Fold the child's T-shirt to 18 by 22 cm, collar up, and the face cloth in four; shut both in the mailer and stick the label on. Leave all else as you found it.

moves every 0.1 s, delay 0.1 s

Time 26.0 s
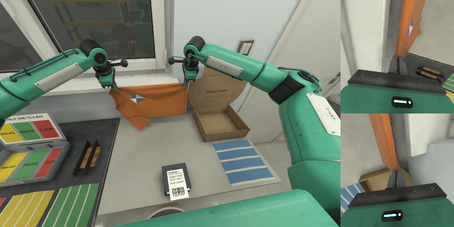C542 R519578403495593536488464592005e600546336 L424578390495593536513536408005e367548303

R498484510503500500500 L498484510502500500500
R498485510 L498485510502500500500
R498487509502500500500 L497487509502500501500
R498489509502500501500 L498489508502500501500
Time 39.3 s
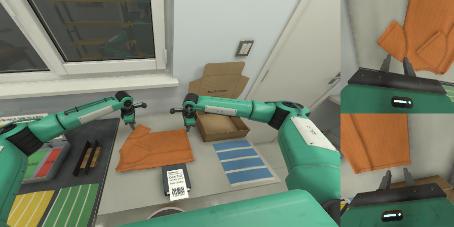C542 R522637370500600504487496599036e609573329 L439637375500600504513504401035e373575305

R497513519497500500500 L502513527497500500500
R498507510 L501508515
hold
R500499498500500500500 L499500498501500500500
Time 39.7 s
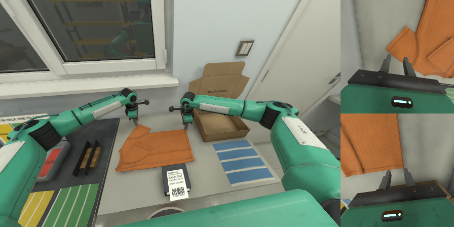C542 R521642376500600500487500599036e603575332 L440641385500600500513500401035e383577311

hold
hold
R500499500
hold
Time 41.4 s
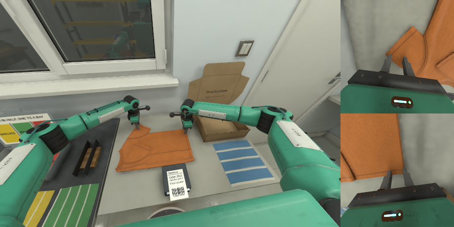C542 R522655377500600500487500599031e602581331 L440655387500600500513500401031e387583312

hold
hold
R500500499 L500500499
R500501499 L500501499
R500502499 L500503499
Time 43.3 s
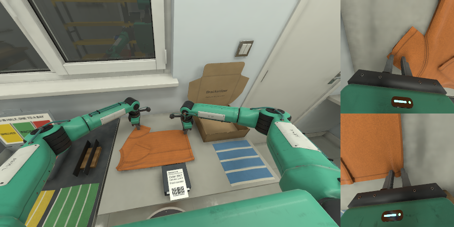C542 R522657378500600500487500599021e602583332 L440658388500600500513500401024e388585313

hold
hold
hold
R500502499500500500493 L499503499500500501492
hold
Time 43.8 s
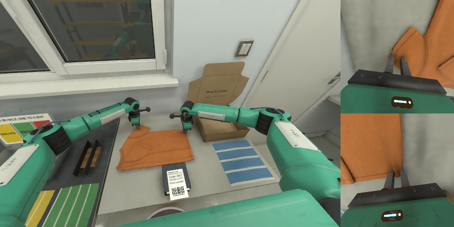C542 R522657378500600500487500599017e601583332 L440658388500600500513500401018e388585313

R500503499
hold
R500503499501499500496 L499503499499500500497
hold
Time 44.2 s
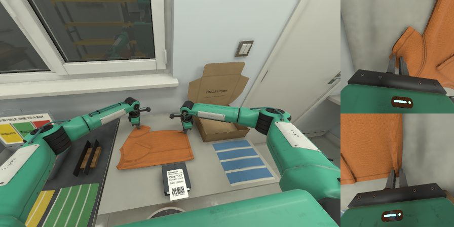C542 R522657378500600500487500599005e601583332 L440658388500600500513500401005e388585313

R500503498500500500503 L500503499500500500503
hold
R500503499500500500495 L499503498500500500495
hold
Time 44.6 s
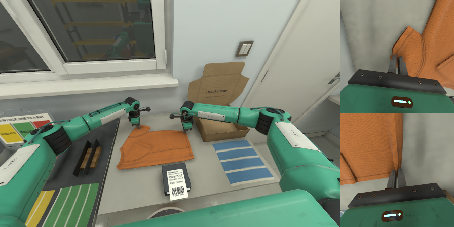C542 R522657378500600501487499599006e602583331 L440658388500600500513500401006e388585313

hold
hold
hold
hold
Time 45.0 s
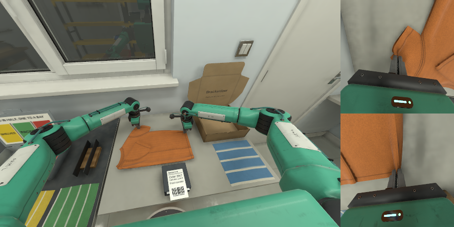C542 R522657378500600501487499599003e602583331 L440658388500600500513500401002e388585313

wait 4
R500501498 L500498498
R500500498501500500500 L500493496501500500500
R500498498 L500488496
R500496497502500500500 L500484495502500500500
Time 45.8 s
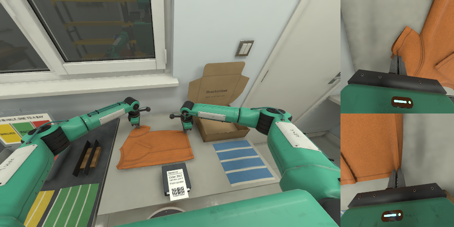C542 R522657377500600501487499599003e602582331 L440656387500600501513501401002e387584312

R500496497 L501483494502500501500
R501495497502500500500 L500484493502500501500
R500495497503500500500 L501484492502500500500
R500495497 L501484491502500500500
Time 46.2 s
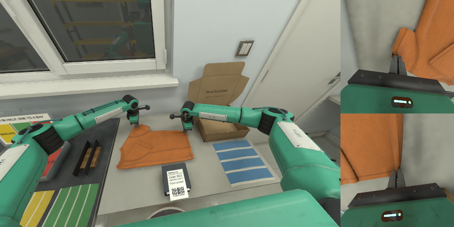C542 R522656376500600504487496599003e603582330 L440649385499600504513504401002e383582311

R500495497502500501500 L501484491502500500500
R500495497503500501500 L501484490502500500500
R500495496 L502485488502500500500
R500495496502500500500 L501487488502500500500
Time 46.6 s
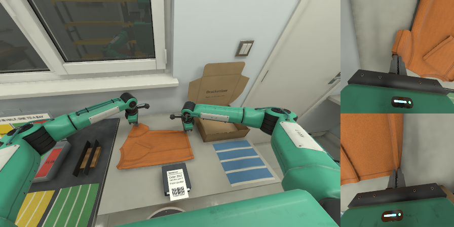C542 R522654375499600508487492599003e605581330 L441643381499600507513508401002e379579309

R501496496503500501500 L501488487503500501500
R501497495504500501500 L502489486503500501500
R500497494504500500500 L502490483504500500500
R500497494505500500500 L502490482504500500500e489495493
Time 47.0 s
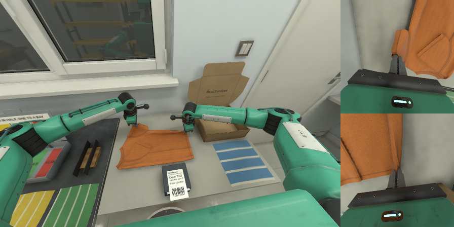C542 R523653374498599512487488598003e607580328 L441638375498599512513512402002e375578306

R501496493505500501500 L502490480504500501500
R501496493504500501500 L503490478504500501500
R501497493504500501500 L503492477504500500500
R501498493505500501500 L503494476504500500500
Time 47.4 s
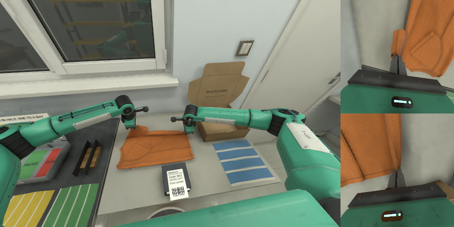C542 R523651371498598519487481597003e610580327 L442633367497598519513519403002e369575303

R501498493505500501500 L503495477505500501500
R500498493505500501500 L504497477505500501500
R501499493505500500500 L503500478504500501500
R501500494505500500500 L503502478504500500500
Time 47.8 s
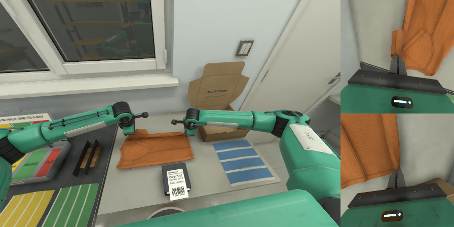C542 R523650369496597526487474596003e613580325 L444632357496597526513526404002e365576299

R501501495505500501500 L503505478504500500500
R501501494505500501500 L503507478505500501500
R501501494505500501500 L503509479505500501500e496505494
R500502495505500500500 L503510480504500501500e497505495
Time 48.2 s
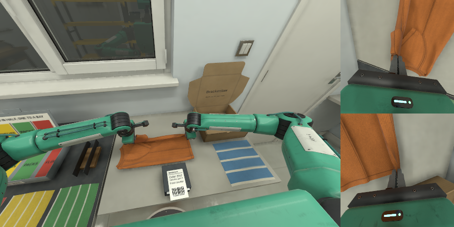C542 R524651366496594533488467594003e615581324 L445634348496594532512533406002e362578295

R500502496504500500500 L503511481504500500500
R500501496504500501500 L502511483504500500500
R500501496504500501500 L501510485504500501500
R501501497504500501500 L502509487504500501500
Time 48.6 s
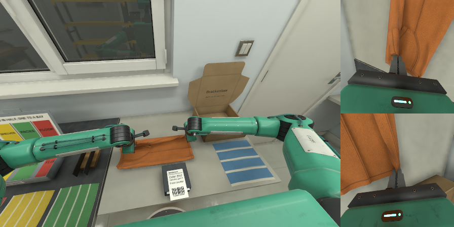C542 R524652365495592538488461591003e616583322 L446639341495592538512538408002e361581292

R501501497504500500500 L502509489504500500500
R501501497503500500500 L501509490503500500500
R500500497503500500500 L501509491503500501500
R500500497503500501500 L501509492
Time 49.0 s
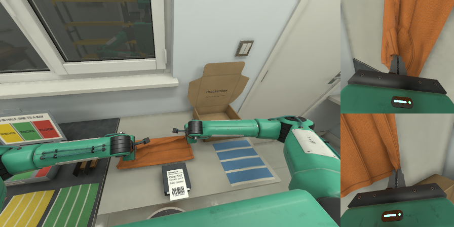C542 R524653364495590543488457589003e617584321 L446644336494590543512543411002e360584290

R500501497503500501500 L501509492502500500500
L501509493503500500500
R500500498502500500500 L501508495
R500500499502500500500 L501508495502500500500
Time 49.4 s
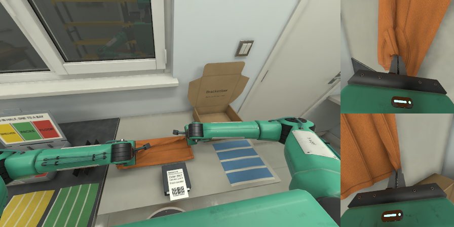C542 R524653363494589546488454588003e617585320 L447648334494589546511546412002e360588289

R500500499502500500500 L500508496502499500500
R500500499502500500500 L500507496502500500500
R500500498502500500500 L500506497502500501500
R500500498502500500500 L500506498502500501500
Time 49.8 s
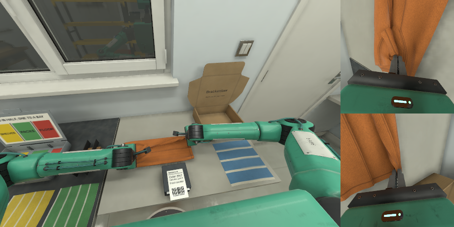C542 R524654363494587548488451587003e617586320 L447651332494587548512549413002e361590288

hold
hold
L500499499
hold
R500499500500500500515 L500499499500500500516
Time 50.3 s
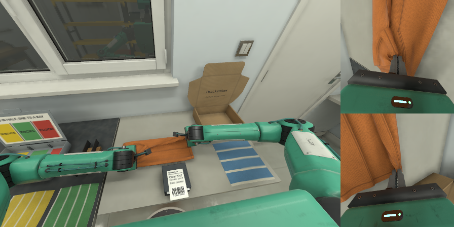C542 R524654363494587549488450586003e617586320 L447653332493587549511550414002e361592287

R500498499498500500500 L500498498498500499500
R500497498496500500505 L501498498496500499509
R501496498494500500500 L501497497494500499500
R501497498494500500500 L501497497494500499500e500492505
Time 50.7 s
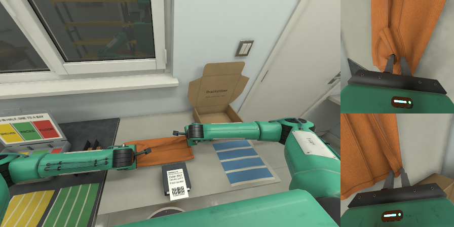C542 R524653363494589545488454588019e617585320 L447652332494589545512546412019e361591288

R501497497494500499500 L500497497494500499500
R500498496493500499503 L501497496493500499503
R500498496493500499500e496494505 L501497495493500499500
R500498496494500499500 L501498494494500499500
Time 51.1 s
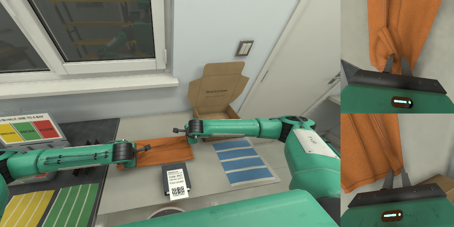C542 R524653362495593536488463592022e617584321 L448651330495593536512537408022e361588289

R501499494495500499500 L500499492495500499500
R501500490496500499500 L501500490496500500500
R502499488496500499500 L502500488496500500500
R502499486496500500500 L502499487496500499500
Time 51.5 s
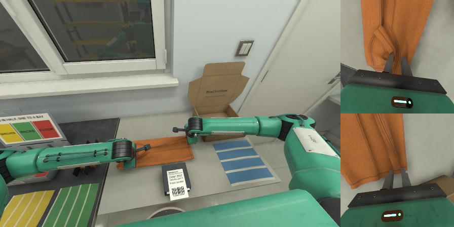C542 R525653359496595530487470595022e616582322 L448651327496595529513530405022e361588289

R502499487496500500500 L501499487496500499500
R502499487496500499500 L501499487496500500500
R501499490496500499500 L502500490495500500500
R501499493496500499504 L502499493496500499504
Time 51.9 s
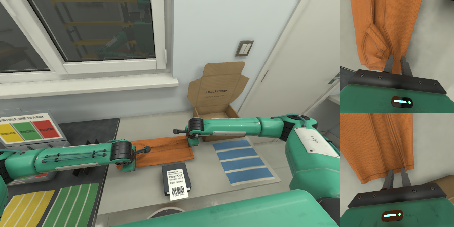C542 R525652354496597524487475596022e617582321 L448651322497597524513524404022e361588289

R501496495496500500500 L501496495497500499500
R500491496497500500500 L500492495497500500500
R500486497498500499500 L500487496
R500483497498500499500 L500484497498500500500
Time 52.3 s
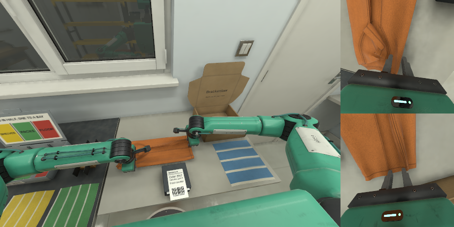C542 R526650352497598519487481597026e618581322 L449649320497598518513519403026e361587289

R500479497498500500500 L500480498498500499500
R500476498498500500504 L500478498498500499504
R501473498498500500500 L500476498498500500500
R501474498498501500497 L500476498498500500497
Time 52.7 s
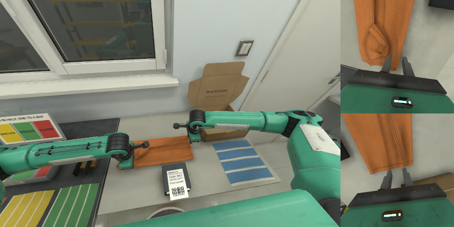C542 R526641351497599516487484598030e618577322 L449641319498599516513516402030e360584290

R500484499 L501485498
R500494499499500499500 L500494499
R500499499
hold
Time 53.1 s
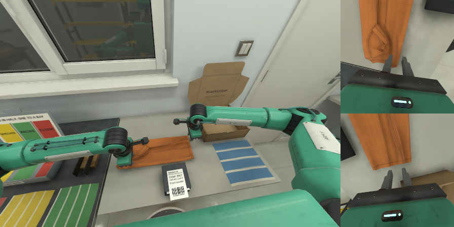C542 R526635351498599514487486598027e618574323 L449635319498599514513514402027e360581291

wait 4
R500500499
hold
hold
hold
R501499495501496500513 L505497506499496500513
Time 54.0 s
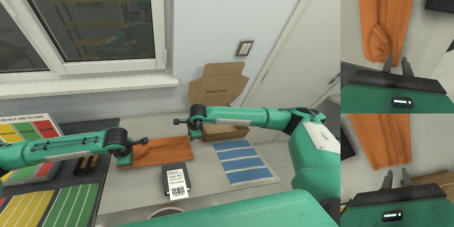C542 R526636351498599514487486598027e618574323 L449635319498599514513514402027e360580291

R501499492501493499500e501496500 L510495514498493500500
R502499490502491498500 L513494518498491499500
R501499490502490498500 L514494519499490499500
R501499488502489498500 L515494521499488499500
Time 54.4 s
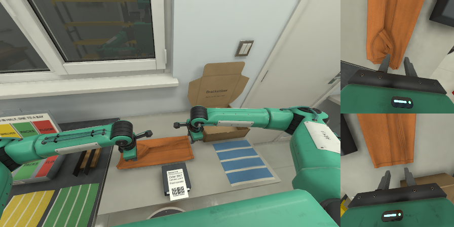C542 R526636348498599515478485596040e619573323 L452634324498599511522512403040e364581296

R502499487502488498500 L517494522498487499500e521498520
R502499487502487498500 L519494523498487499500
R501499487502486498500 L520495523498487499500
R501499487502485497500 L521496523498485498500
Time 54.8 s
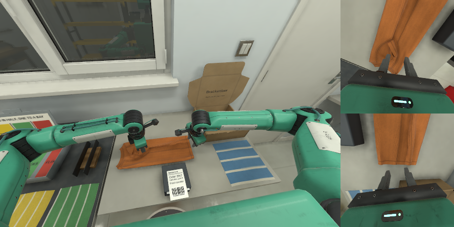C542 R527636343498598518458483589040e620573322 L461632335497600508542508410040e373581304

R500499487502485497500 L522497523498484498500
R500499488502485497500 L523498522498484499500
R500499488502484497500 L524498521498484499500
R501499489502483497500 L525498519498484498500
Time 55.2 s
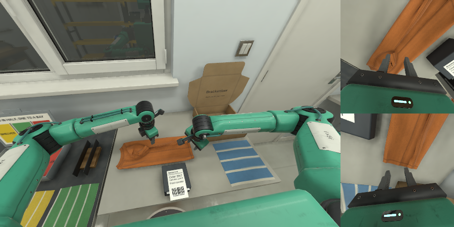C542 R527635338498598521438482577040e621572321 L471631345498600503562504422040e384582311

R500499491503483498500 L526498517498483498500
R499499493503483497500 L526499514498483499500
R499500493502483496500 L526500512499483499500
R499501495501484496500e498494503 L527502511499483500500
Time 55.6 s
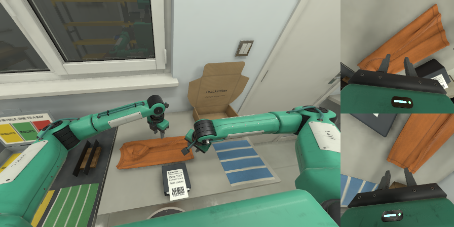C542 R527636334497597524420483557040e621571321 L482631353500600499580500440040e396584317

R498502495501484496500 L527504510499483500500
R498504494501484496500 L527506510499484500500e529502508
R498505495501484496500 L526507509499484500500
R498506496501484496500 L526508508500484500500
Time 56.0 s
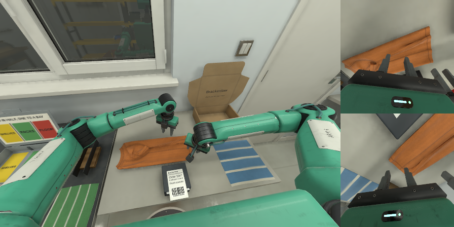C542 R527637332496597525408487536040e621570322 L494633357500600496593499462040e409586321

R498508496501485496500 L526510508500484500500
R498508496502486496500 L525511507499485500500
R497508497502486496500 L524512505499486500500
R497508497501487497500 L523512504500487500500
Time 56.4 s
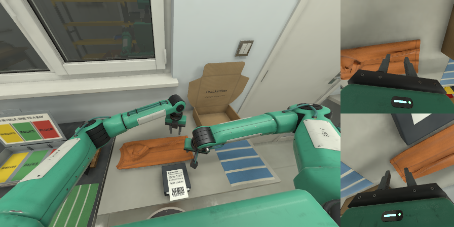C542 R526641331497596526401493514040e619570323 L506638361500600494599499485040e422588322

R497508498501488497500 L521512503500487500500
R497507498501489497500 L520511502499488500500
R497506498501490497500 L519511501499489500500
R498506498500491498500 L517510500500491500500
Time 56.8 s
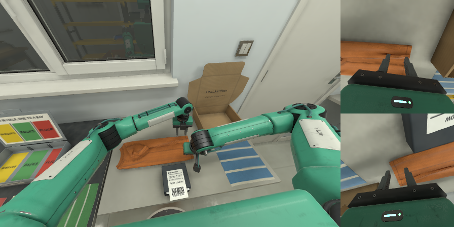C542 R525645331496596527400497496040e617571324 L515644362501600493600500504040e432591322

R498505499500492498500 L514508499500492500500
R498503499501495499500 L507504499
hold
R499499499 L499499499
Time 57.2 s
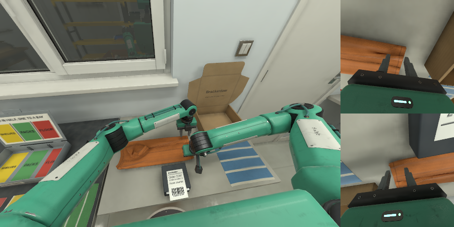C542 R524647331496596527401499486040e616571324 L520647362501600492599500513040e439593321

hold
hold
hold
R499506499500500499500 L498506500
R498514500 L497514501501499500500e501503499
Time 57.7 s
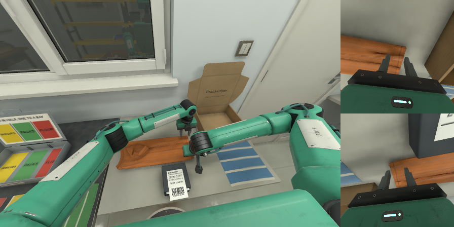C542 R524647331496596527401499486040e616571324 L520647362501600493599500513040e439593321

R498517500 L497518502
R498515500 L497515502
R499509499 L499509500
hold
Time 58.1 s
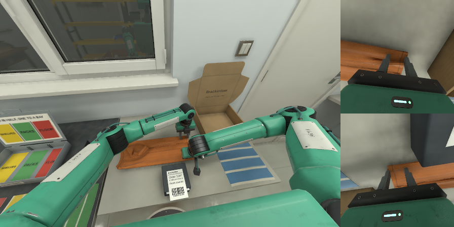C542 R524654331496596527401500486040e615575325 L519654363501600493599500514040e439595320

R499499499
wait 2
L499499499
L498499499
R499498499
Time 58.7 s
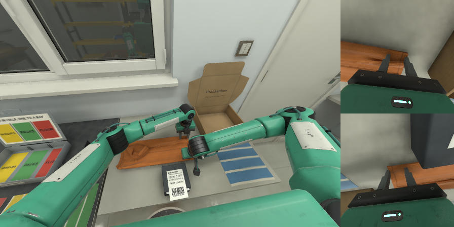C542 R524654331496596527401500486040e615575325 L519655364501600493599500514040e439596320

hold
R499499499
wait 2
R499500499 L499500499
R499501500 L499501498
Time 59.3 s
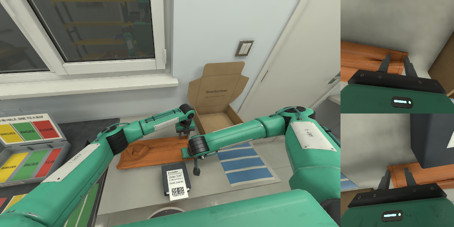C542 R523654331496596527401500486040e615575325 L519655364501600493599500514040e439596320

R499502500 L499502498
R499502500 L499503499
R499502500 L499503499
R499502500 L500502499
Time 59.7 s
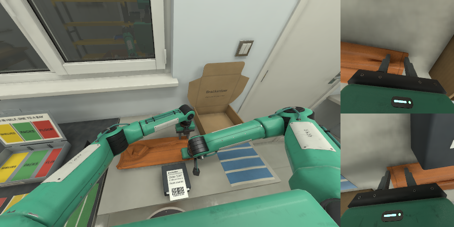C542 R523655332496596527401500486040e614576325 L519656363501600493599500514040e439596320

L500502499
R499502499 L499503499
R499502500
R500502500
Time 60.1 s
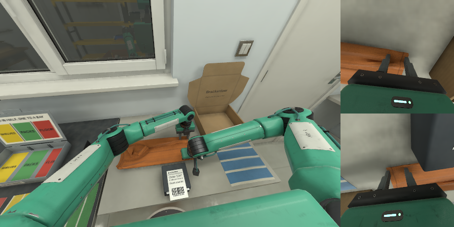C542 R523656332496596527401500486040e614576325 L519657364501600493599500514040e439597320

R500502500 L499502499
hold
R500502500500501499490 L499503499500500500490
R500502500500501499490 L499503499500500500490
R500502499500500500500 L499502499500500500490
